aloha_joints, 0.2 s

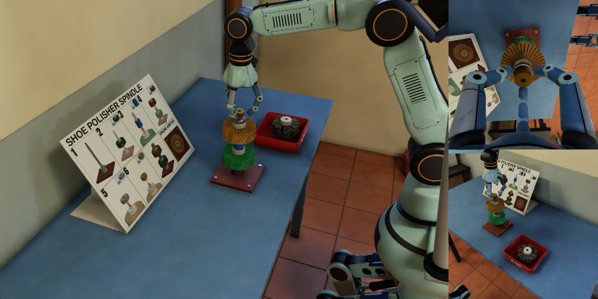R joints -9 12 81 -2 77 -141, 481 74 236, 0 0 -100, -87 50 0, 42, tips 0 -29 147, 25 15 146, -25 15 146. Torso joints 155. Camera 56 994 815, 37 -73 -58, -89 -46 0
[-0.160, 0.202, 1.410, -0.030, 1.338, -2.459, 0.30, 0.000, -0.029, 0.147, 0.025, 0.015, 0.146, -0.025, 0.015, 0.146, 0.155]

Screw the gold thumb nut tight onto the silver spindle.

[-0.161, 0.204, 1.407, -0.032, 1.340, -2.815, 0.23, 0.000, -0.024, 0.147, 0.021, 0.012, 0.146, -0.021, 0.013, 0.146, 0.155]
